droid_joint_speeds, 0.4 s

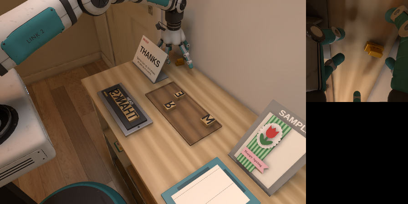R joints -15 70 47 0 63 64, 763 185 52, 0 1 -100, 64 -76 0, 137, tips 0 -45 147, 74 -24 146, 40 54 147, -69 95 129, -31 -10 146. Torso joints 720. Base. Camera 208 -449 630, 39 57 -72, 81 -59 -2

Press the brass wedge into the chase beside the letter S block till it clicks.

[0.01, 0.04, -0.03, 0.00, -0.01, 0.06, 0.13, 0.000, 0.000, 0.000, 0.000, 0.000, 0.000, 0.000, 0.000, 0.000, 0.000, 0.000, 0.000, 0.000, 0.000, 0.000, 0.000, 0.000, 0.000, 0.000]
